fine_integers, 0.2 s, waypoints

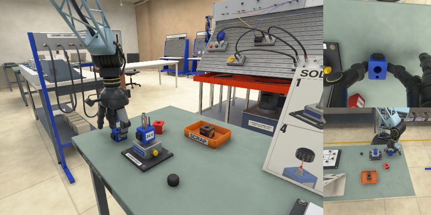R 633 147 836, 0 0 -100, -33 94 0, 33, tips 0 -28 176, 30 100 175, 0 28 178, -30 99 175. Camera 574 -483 1135, 34 88 -33, 93 -37 -4
63285,14721,83649,5335,-30934,-9,3274,0,-2820,17552,3034,9978,17465,0,2784,17755,-3034,9908,17506

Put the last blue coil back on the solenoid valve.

63296,14724,84533,5336,-30935,-10,1813,0,301,16222,3034,9940,17486,0,-1886,15396,-3034,9877,17524
